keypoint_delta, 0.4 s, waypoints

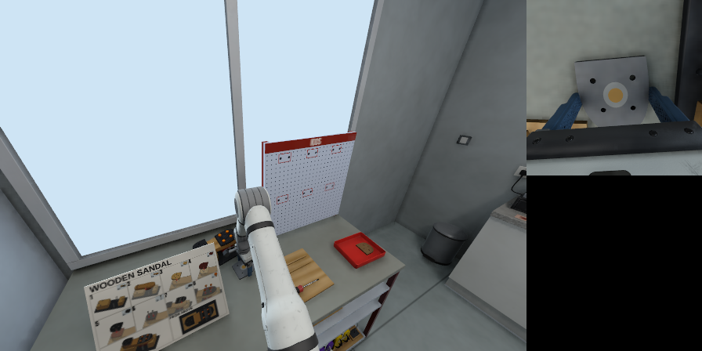R -98 830 632, 0 100 0, -56 0 83, 96. Base. Camera 843, 0 43 90, 100 0 0

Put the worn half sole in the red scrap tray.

R522464504494499507506499492
